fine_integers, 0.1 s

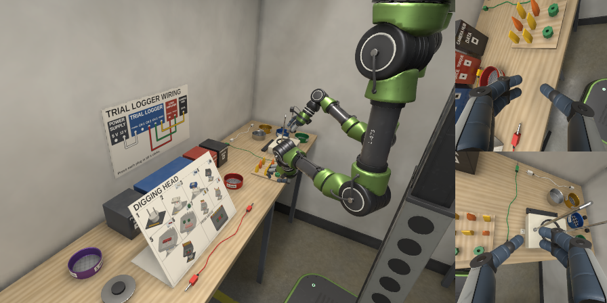R 531 -316 227, 62 -21 -75, 20 -89 42, 24, tips 0 -21 145, 12 20 146, -12 20 146. L 423 8 107, 57 -33 -76, -82 -31 -48, 29, tips 0 23 145, 12 -23 147, -12 -23 147. Base. Camera -12 940 766, 54 -70 -47, -78 -63 4
53092,-31647,22673,26161,4725,8727,2399,0,-2076,14515,1151,2033,14623,-1152,2033,14623,42274,809,10651,-22276,17787,-10481,2860,0,2316,14507,1151,-2254,14664,-1152,-2255,14664,0,0,0

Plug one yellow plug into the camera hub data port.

54974,-27396,24440,24884,8484,9534,2470,0,-2099,14520,1152,2077,14618,-1151,2077,14618,40211,-508,10840,-20067,19517,-11249,2990,0,2376,14521,1152,-2302,14651,-1151,-2302,14651,0,0,0
